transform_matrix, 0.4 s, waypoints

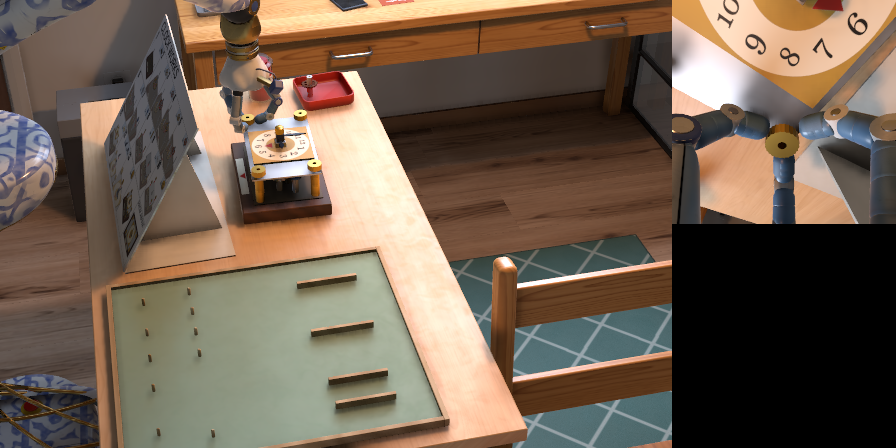R 580 151 85, 0 0 -100, -100 -6 0, 26, tips 0 -21 133, 19 11 133, -18 10 133. Base. Camera 420 -1661 1183, 14 79 -59, 98 -19 -2
matrix: 0.063 -0.998 -0.001 0.580 -0.998 -0.063 0.000 0.151 0.000 0.001 -1.000 0.085; gripper: 0.026; thumb: 0.000 -0.021 0.133; index: 0.019 0.011 0.133; middle: -0.018 0.010 0.133
base: 0.000 0.000 0.000

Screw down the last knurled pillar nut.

matrix: 0.058 -0.998 0.000 0.580 -0.998 -0.058 0.000 0.151 0.000 0.000 -1.000 0.085; gripper: 0.020; index: 0.012 0.007 0.133; middle: -0.016 0.009 0.133
